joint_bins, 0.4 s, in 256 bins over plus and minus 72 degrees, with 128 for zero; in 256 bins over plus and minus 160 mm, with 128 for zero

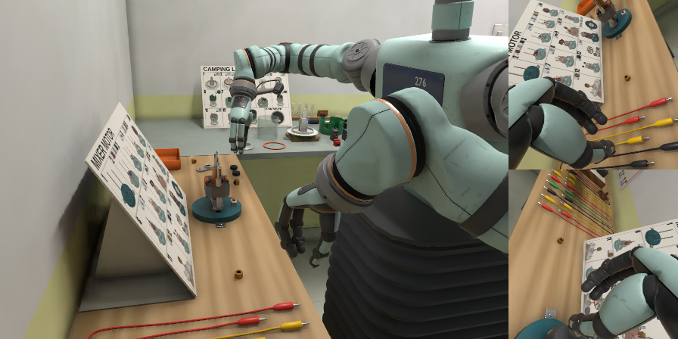R joints 52 82 -41 132 106 -63 16, 395 -184 187, 0 0 -100, 47 88 0, 26, tips 13 20 105, 20 58 106, 6 58 105. L joints 22 68 -2 127 118 -92 10, 394 256 187, 0 0 -100, -47 88 0, 16, tips 12 -25 104, 20 -54 106, 5 -54 105. Torso joints 230. Base. Camera 553 629 452, -21 -91 -36, -98 22 4

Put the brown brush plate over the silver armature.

128 128 128 128 128 128 128 81 128 128 128 128 128 128 128 128 128 128 128 128 128 128 128 128 52 128 128 128 128 128 128 128 128 128 128 141 217 128
